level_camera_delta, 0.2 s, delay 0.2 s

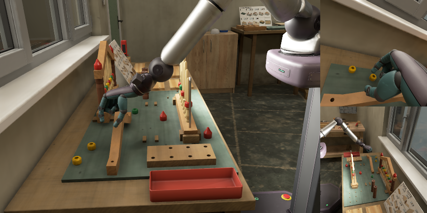R -176 358 834, -32 94 -15, -91 -25 34, 20, tips 15 22 124, 15 71 126, 7 44 75, -10 40 66, -21 38 59. Base. Camera 510, -1 35 94, 100 3 0

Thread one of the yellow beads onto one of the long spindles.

R468529447487503507499t500500500i500499500m500500500r500500500l501500499
